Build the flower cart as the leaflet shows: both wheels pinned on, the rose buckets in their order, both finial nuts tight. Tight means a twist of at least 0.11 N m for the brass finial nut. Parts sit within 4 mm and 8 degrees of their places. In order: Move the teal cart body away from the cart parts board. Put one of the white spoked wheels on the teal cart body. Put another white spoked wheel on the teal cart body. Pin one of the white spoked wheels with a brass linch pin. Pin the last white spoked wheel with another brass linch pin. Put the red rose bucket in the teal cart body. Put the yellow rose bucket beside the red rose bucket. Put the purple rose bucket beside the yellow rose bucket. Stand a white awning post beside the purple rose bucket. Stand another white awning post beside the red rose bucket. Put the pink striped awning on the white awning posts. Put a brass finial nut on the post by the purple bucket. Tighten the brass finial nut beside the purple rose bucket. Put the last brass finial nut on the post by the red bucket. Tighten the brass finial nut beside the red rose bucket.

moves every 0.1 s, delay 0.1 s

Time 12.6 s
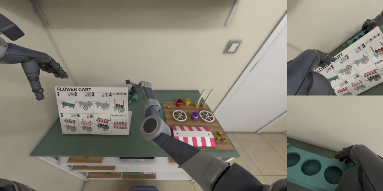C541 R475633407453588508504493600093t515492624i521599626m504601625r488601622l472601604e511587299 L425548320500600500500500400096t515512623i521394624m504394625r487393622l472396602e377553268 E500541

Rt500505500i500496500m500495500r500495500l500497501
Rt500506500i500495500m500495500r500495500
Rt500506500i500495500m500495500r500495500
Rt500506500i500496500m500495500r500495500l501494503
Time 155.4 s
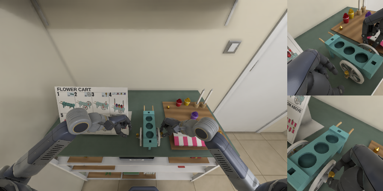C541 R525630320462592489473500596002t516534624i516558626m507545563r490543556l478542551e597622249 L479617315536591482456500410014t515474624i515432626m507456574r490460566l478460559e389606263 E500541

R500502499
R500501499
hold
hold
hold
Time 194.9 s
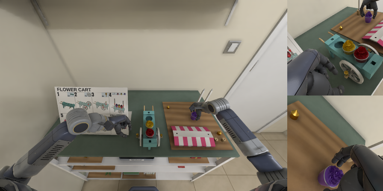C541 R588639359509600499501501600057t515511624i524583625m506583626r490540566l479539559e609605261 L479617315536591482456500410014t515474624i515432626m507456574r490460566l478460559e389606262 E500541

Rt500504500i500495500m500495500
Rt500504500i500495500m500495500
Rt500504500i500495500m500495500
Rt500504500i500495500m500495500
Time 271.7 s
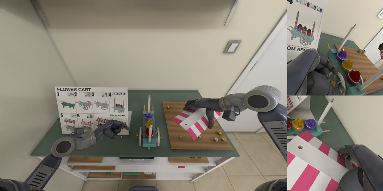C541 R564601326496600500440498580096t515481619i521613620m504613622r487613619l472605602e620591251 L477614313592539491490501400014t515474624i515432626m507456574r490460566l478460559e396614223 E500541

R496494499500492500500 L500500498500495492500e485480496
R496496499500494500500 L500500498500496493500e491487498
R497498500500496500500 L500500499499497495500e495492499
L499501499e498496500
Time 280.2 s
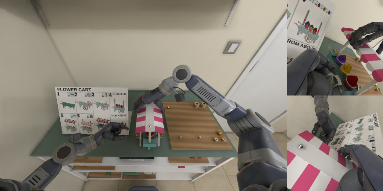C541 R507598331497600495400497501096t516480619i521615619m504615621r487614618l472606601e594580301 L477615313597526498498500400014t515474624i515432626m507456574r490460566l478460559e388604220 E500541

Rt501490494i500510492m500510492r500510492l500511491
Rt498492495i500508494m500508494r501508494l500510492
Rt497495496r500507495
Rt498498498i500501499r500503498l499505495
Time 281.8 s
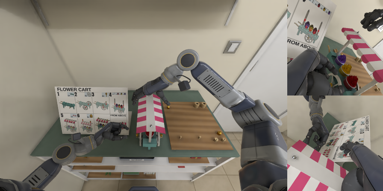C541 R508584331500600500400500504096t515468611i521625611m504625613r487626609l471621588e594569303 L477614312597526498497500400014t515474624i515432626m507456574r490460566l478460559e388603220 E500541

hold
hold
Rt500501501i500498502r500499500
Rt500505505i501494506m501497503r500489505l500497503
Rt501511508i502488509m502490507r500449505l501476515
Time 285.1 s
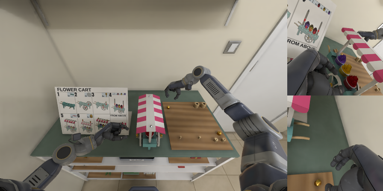C541 R547616379499600500417499555037t515521624i523573626m506573626r490540567l478539560e598581297 L477614312597526498498500400014t515474624i515432626m507456574r490460566l478460559e388604220 E500541

R500521506
R500519505501502499500e497505501
R500518503
R501516502500501500500
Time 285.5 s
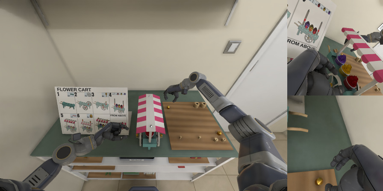C541 R547625382500600500419500558037t515521624i523573626m506573626r490540566l478539560e596585297 L477614312597526498498500400014t515474624i515432626m507456574r490460566l478460559e388603220 E500541

R501514502
R501511501
R500507500
R500503500
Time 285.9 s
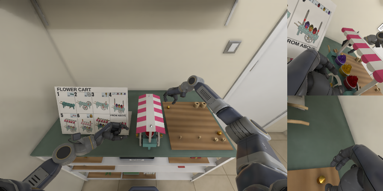C541 R548632383500600500419500559037t515521624i523573626m506573626r490540566l478539560e595587297 L477614312597526498497500400014t515474624i515432626m507456574r490460566l478460559e388603220 E500541

hold
hold
R501503499501498500500t500502501i500497500m500497500
R502506499501496500500t500503500i500497499m500498499l501500499
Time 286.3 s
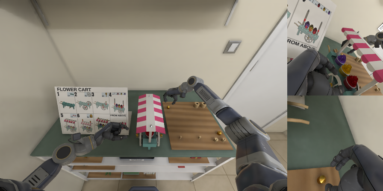C541 R548632383500600500419500558037t515521624i523573626m506573626r490540566l478539560e594588298 L477614312597526498497500400014t515474624i515432626m507456574r490460566l478460559e388603220 E500541

R502509499500494500500t501508499i500494499m500495499r500501498l501501498
R501512498500493500500t500501500i500499500m500499500r500500501l501500500
R500513498r500500501
R501513498500498500500l500500501
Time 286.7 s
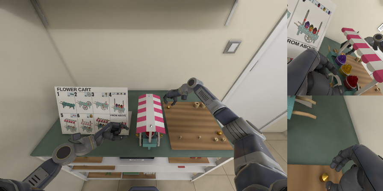C541 R548637383500600500414500551029t515525624i523569625m506570625r490540566l479539559e593589298 L477614312597526498498500400014t515474624i515432626m507456574r490460566l478460559e388603220 E500541

R501512499
R500512499
R499511498
R499509499
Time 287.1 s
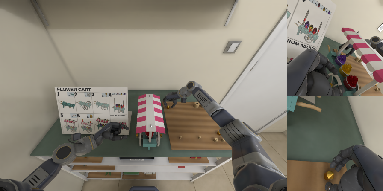C541 R549642383500600500413500550031t515523625i523570626m506570625r490540566l479539560e591592298 L477614312597526498498500400014t515474624i515432626m507456574r490460566l478460559e388603220 E500541

R500506499
R500504499
hold
hold
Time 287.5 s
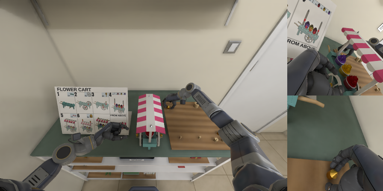C541 R548646383500600500413500550032t515523625i523570626m506570625r490540566l479539560e590593298 L477614312597526498497500400014t515474624i515432626m507456574r490460566l478460559e388603220 E500541

hold
Rt500506500i500495500m500495500
R499499500
Rt500506500i500494500m500495500
Rt500505500i500494500m500495500
R500500499t500505500i500494500m500495500
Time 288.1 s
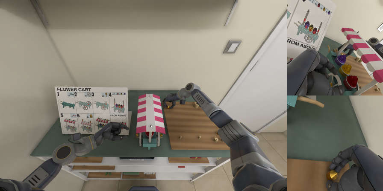C541 R548646383500600500413500550021t515529625i523565626m506565625r490540566l479539560e590593298 L477614312597526498497500400014t515474624i515432626m507456574r490460566l478460559e388603220 E500541

Rt500505500i500494500m500495500
Rt500500499i500499500m500495500
Rt500500499i500500499m500495500
Rt500505499i500496499m500499500
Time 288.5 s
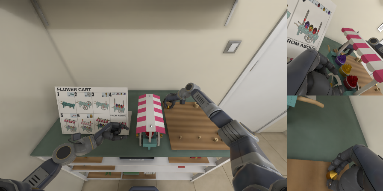C541 R548646383500600500413500550014t515531625i524561626m506560626r490540566l479539560e590593298 L477614312597526498497500400014t515474624i515432626m507456574r490460566l478460559e388603220 E500541

Rt501510498i499494499m500499499r500500499l500500499
Rt501513497i499493498m500498498r500500497l500500497
Rm500497498l501500497
Ri499493498m499496498r500500497
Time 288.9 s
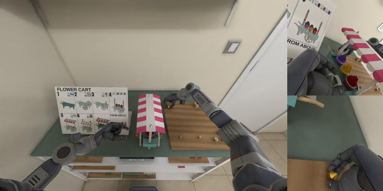C541 R548646383500600500413500550013t515532625i524560626m507559625r490540565l479539559e590593298 L477614312597526498497500400014t515474624i515432626m507456574r490460566l478460559e388603220 E500541

Rr500500497l501501498
R500499499t502512497l500500498
Rr500500497l500500498
Ri498493498r500500497l500500498
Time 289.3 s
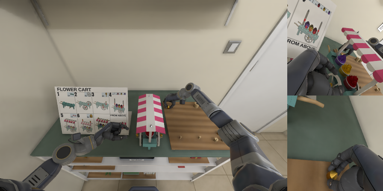C541 R548646383500600500413500550012t514532625i524560626m506559625r490540561l479540556e590593298 L477614312597526498497500400014t515474624i515432626m507456574r490460566l478460559e388603220 E500541

Ri498492497l500501498
Rm500496498r500501497l500501498
R500499499t502513496l500501498
R500497499e502496501
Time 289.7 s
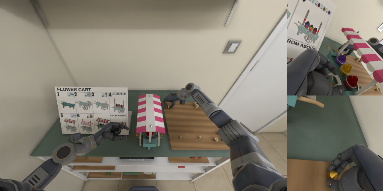C541 R548646383500600500413500550012t514532625i524560626m506559625r490540559l479540553e590593298 L477614312597526498497500400014t515474624i515432626m507456574r490460566l478460559e388603220 E500541

R500494499r500501499l500501499
R501491499i498491497l500501499
R500488499m500495498r499501499
R500484499
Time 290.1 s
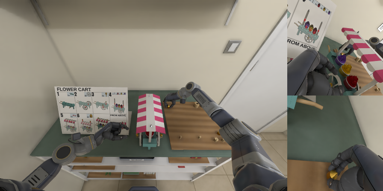C541 R548644383500600500413500550012t515533625i524560626m506559625r490541557l478541551e591592298 L477614312597526498498500400014t515474624i515432626m507456574r490460566l478460559e388603220 E500541

R500478498
R500471497500499500500r500502500
R500465496500498500500
R500462495500498500500e506481504
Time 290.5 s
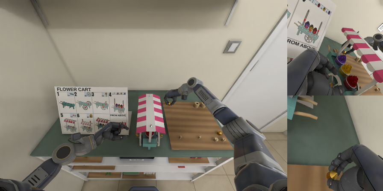C541 R548634383500600500413500550012t515532625i524560626m506558625r490542556l478542551e593588298 L477614312597526497497500400014t515474624i515432626m507456574r490460566l478460559e388603220 E500541

R500462494500497500500
R499463494500496500500
R497462493500493500500
R493460491499490500500
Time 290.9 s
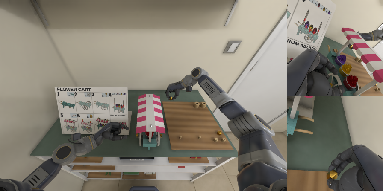C541 R548618381500600501411500546012t515532625i524560626m506558625r490544556l478542551e595581300 L477614312597526498497500400014t515474624i515432626m507456574r490460566l478460559e388603220 E500541

R489460488499487500500e495477509
R486460486500485500500
R485462487500483500500
R484466487500482500500
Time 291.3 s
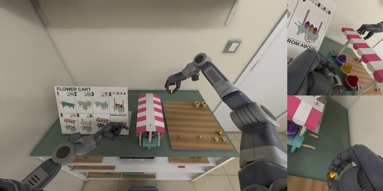C541 R544600376500600500404500528012t515532625i524560626m506558625r490544556l478542551e594571303 L477614312597526498498500400014t515474624i515432626m507456574r490460566l478460559e388603220 E500541

R483473486500482500500
R483479486500483500500
R482485484499483500500e486487508
R481487482499482500500
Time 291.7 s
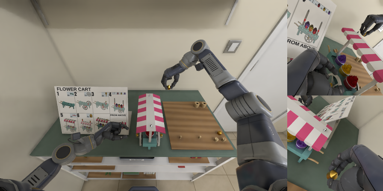C541 R536588371500600501400500501012t515532625i524560626m506558625r490544556l478542551e587564307 L477614312597526498497500400014t515474624i515432626m507456574r490460566l478460559e388603220 E500541

R480488482500482500500
R479489483500482500500
R479491483500483500500
R479492484500484500500
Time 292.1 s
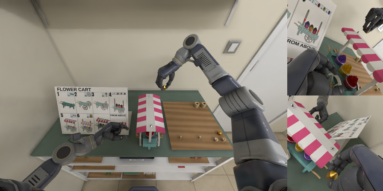C541 R528584364500600500403500477012t515532625i524560626m506558625r490544556l478542551e581561311 L477614312597526498497500400014t515474624i515432626m507456574r490460566l478460559e388603220 E500541

R479493485500487500500
R479495486500489500500
R479498489499492500500
R479500491499494500500
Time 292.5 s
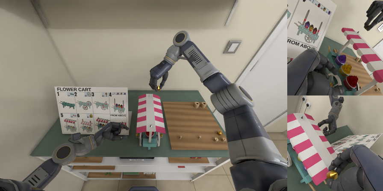C541 R518580357500600501411500454012t515532625i524560626m506558625r490544556l478542551e574560313 L477614312597526498497500400014t515474624i515432626m507456574r490460566l478460559e388603220 E500541

R481502493500495500500e488497503
R483504494500496500500
R489504496
R496505498
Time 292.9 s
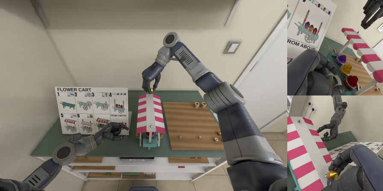C541 R509582354500600500416500446012t515532625i524560626m506558625r490544556l478542551e569560315 L477615312597526498497500400014t515474624i515432626m507456574r490460566l478460559e389604220 E500541

R500505498
R501505498
R502504498
R501502498
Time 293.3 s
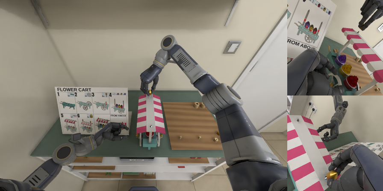C541 R507584354500600500416500446012t515532625i524560626m506558625r490544556l478542551e568562315 L477615312597526498498500400014t515474624i515432626m507456574r490460566l478460559e388604220 E500541

hold
hold
R501501500
R501502500
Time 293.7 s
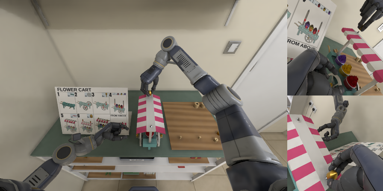C541 R508585354500600500416500446012t515532625i524560626m506558625r490544556l478542551e569562315 L477615312597526498497500400014t515474624i515432626m507456574r490460566l478460559e388604220 E500541

R501502500
R501502500
R501502500
R500501499
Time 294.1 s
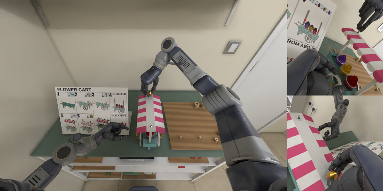C541 R508586355500600500416500446012t515532625i524560626m506558625r490544556l478542551e569563315 L477615312597526498497500400014t515474624i515432626m507456574r490460566l478460559e388604220 E500541

R500501499
R501501499
R501501498
R501501498
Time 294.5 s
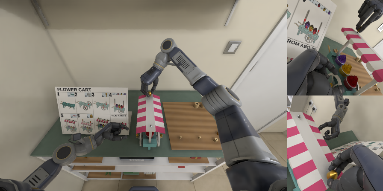C541 R508587355500600500416500446012t515532625i524560626m506558625r490544556l478542551e568563315 L477615312597526498497500400014t515474624i515432626m507456574r490460566l478460559e389604220 E500541

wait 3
R501500499
hold
R501500499
R501501499
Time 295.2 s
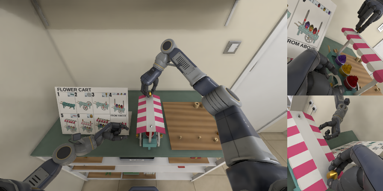C541 R508588355500600500416500446012t515532625i524560626m506558625r490544556l478542551e569564315 L477615312597526498497500400014t515474624i515432626m507456574r490460566l478460559e388604220 E500541

hold
hold
hold
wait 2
R501500499501503500500
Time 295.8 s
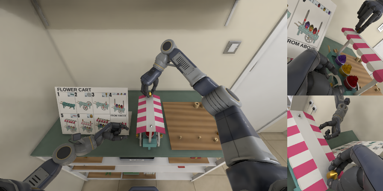C541 R508588355500600500416500446012t515532625i524560626m506558625r490544556l478542551e569564315 L477615312597526498497500400014t515474624i515432626m507456574r490460566l478460559e388604220 E500541

R501500498501507500500
R501500498500511500500
R501500499500513500500
R501500499500515501500e515504496
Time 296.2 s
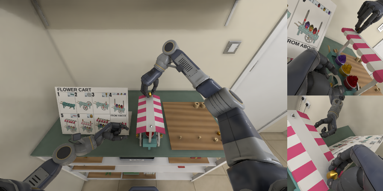C541 R508588355500600500410500457012t514532625i524560626m506558625r490544556l478542551e572565314 L477615312597526498497500400014t515474624i515432626m507456574r490460566l478460559e388604220 E500541

R501500499500515501500
R501500499500515500500
R500500500500515500500
R500500500500515500500
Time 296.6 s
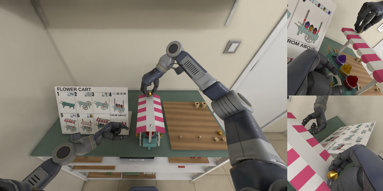C541 R508588355500600500402500479012t514532625i524560626m506558625r490544556l478542551e578567312 L477614312597526498497500400014t515474624i515432626m507456574r490460566l478460559e388603220 E500541

R501500499500515500500
R501500499501515500500
R501500499501515500500e513500494
R501500499500515500500
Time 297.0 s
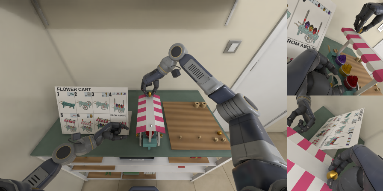C541 R508588355500600500400500502012t514532625i524560626m506558625r490544556l478542551e583568310 L477614312597526498497500400014t515474624i515432626m507456574r490460566l478460559e388603220 E500541

R500500499500515500500
R500500499500515501500
R501500499500515501500
R501500499500515500500
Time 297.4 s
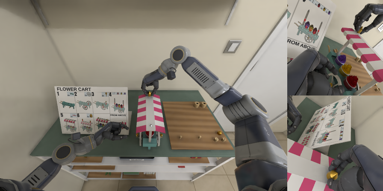C541 R508587355500600500403500525012t514532625i524560626m506558625r490544556l478542551e587568307 L477614312597526498497500400014t515474624i515432626m507456574r490460566l478460559e388603220 E500541

R501500499500514500500
R501500499501512500500
R500499499501509500500e504495498
Ri498490497m500496499
